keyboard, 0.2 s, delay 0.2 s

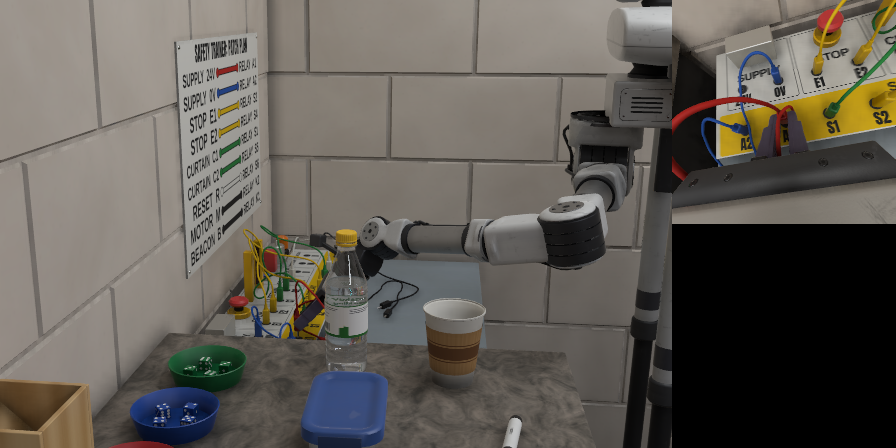R -65 565 1476, -66 74 9, 14 0 99, 12. Base. Camera 641, 0 25 97, 100 0 0

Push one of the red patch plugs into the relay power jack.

> a1 f4 w1 x12
